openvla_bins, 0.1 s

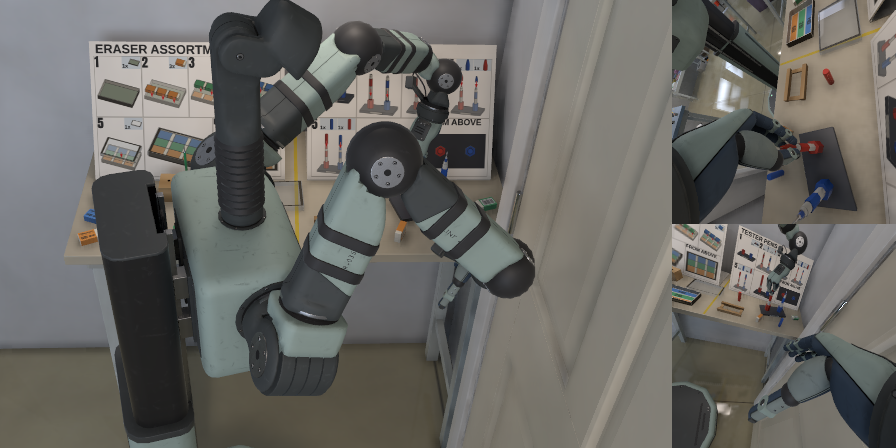R 186 94 1314, -43 59 69, 39 -56 73, 81, tips 13 -10 103, 18 89 104, 3 89 105, -11 90 102. L 166 -125 1723, 14 59 80, 62 -68 39, 2, tips 14 -32 104, 20 -47 105, 5 -47 104, -8 -36 48. Base. Camera 1158, 4 -75 -66

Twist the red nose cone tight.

128 128 128 128 128 128 255 128 128 128 128 128 128 128 128 128 128 128 128 128 128 128 128 126 127 1 128 129 128 128 127 128 128 128 128 128 128 128 128 128 128
